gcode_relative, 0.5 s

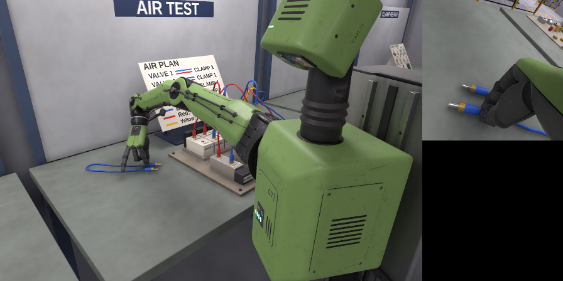R 348 -604 869, -10 4 -99, 37 93 0, 0, tips 20 35 126, 24 48 125, 6 33 91, -18 144 97. Base. Camera 300 370 1361, -19 -90 -39, -98 20 0

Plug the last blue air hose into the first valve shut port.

G91 G1 X-11.0 Y4.9 Z1.7 A2.2 B4.3 C-4.8 S0.0
